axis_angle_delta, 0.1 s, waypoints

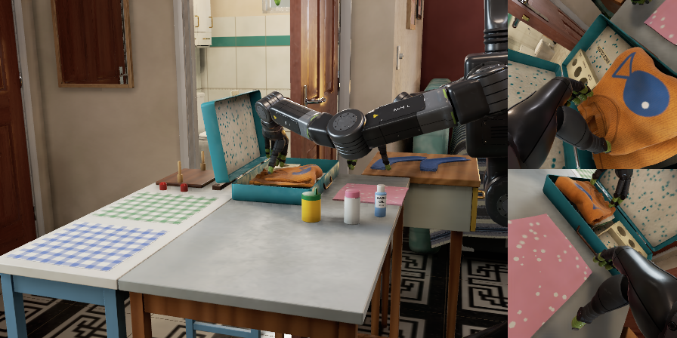R 364 -208 65, 4 2 -100, 93 35 5, 96, tips 15 -12 123, 21 106 124, 4 106 125, -12 106 122, -28 105 102. L 624 -31 89, 18 0 -98, -2 100 0, 86, tips 15 2 125, 21 -98 126, 4 -99 125, -13 -99 122, -27 -95 107. Base. Camera 92 1587 460, 34 -91 -22, -94 -35 -2

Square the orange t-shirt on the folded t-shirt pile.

right position: 0.0 0.0 0.0; gripper: 9.5; thumb: 0.0 0.0 0.1; index: 0.0 0.0 0.0; middle: 0.0 0.0 0.0; ring: 0.0 0.0 0.0; little: 0.0 0.0 0.0
left position: -0.8 0.0 -0.3; rotation: -0.46 -0.66 -0.59 0.1; gripper: 8.8; thumb: 0.0 0.2 0.0; index: 0.0 -0.1 0.0; middle: 0.0 0.1 0.0; ring: 0.0 0.0 0.0; little: -0.1 -0.3 -0.2
base: 0.0 -0.1 0.0
